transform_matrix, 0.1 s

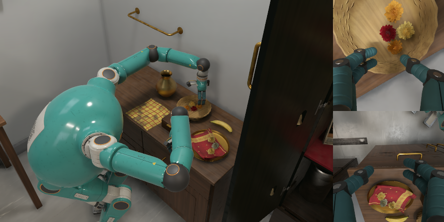R 423 -140 137, 0 0 -100, -63 78 0, 52, tips 0 -35 145, 12 34 146, -12 34 147. L 613 287 79, 0 0 -100, 7 100 0, 40, tips 0 29 145, 12 -28 147, -12 -28 147. Base. Camera 270 -1040 1213, 8 74 -67, 99 -12 -1
right matrix: -0.777 -0.629 -0.002 0.423 -0.629 0.777 0.000 -0.140 0.001 0.001 -1.000 0.137; gripper: 0.052; thumb: 0.000 -0.035 0.145; index: 0.012 0.034 0.146; middle: -0.012 0.034 0.147
left matrix: -0.998 0.065 -0.001 0.613 0.065 0.998 -0.005 0.287 0.001 -0.005 -1.000 0.079; gripper: 0.040; thumb: 0.000 0.029 0.145; index: 0.012 -0.028 0.147; middle: -0.012 -0.028 0.147
base: 0.000 0.000 0.000

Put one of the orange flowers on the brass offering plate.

right matrix: -0.777 -0.629 -0.002 0.423 -0.629 0.777 0.000 -0.139 0.002 0.001 -1.000 0.137; middle: -0.012 0.035 0.146
left matrix: -1.000 0.004 -0.001 0.612 0.004 1.000 -0.005 0.299 0.001 -0.005 -1.000 0.063; middle: -0.012 -0.029 0.147
